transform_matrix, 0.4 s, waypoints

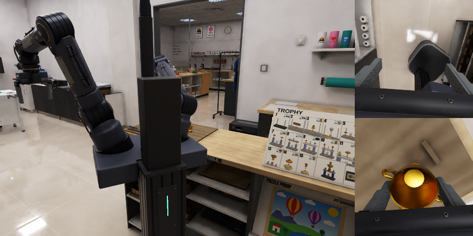R 622 -264 980, 0 0 -100, 100 -5 0, 77. L 277 441 1183, 0 0 -100, 50 -86 0, 110. Base. Camera -874 255 1361, 88 -40 -27, -41 -91 0
right matrix: 0.053 0.999 0.004 0.622 0.999 -0.053 0.002 -0.264 0.002 0.004 -1.000 0.980; gripper: 0.077
left matrix: 0.865 0.502 0.001 0.277 0.502 -0.865 0.000 0.441 0.001 0.000 -1.000 1.183; gripper: 0.110
base: 0.000 0.000 0.000

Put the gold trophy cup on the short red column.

right matrix: 0.053 0.999 -0.003 0.623 0.999 -0.053 -0.003 -0.264 -0.003 -0.003 -1.000 0.988; gripper: 0.067
left matrix: 0.865 0.502 0.001 0.277 0.502 -0.865 0.000 0.440 0.001 0.000 -1.000 1.184
base: 0.001 0.000 0.000
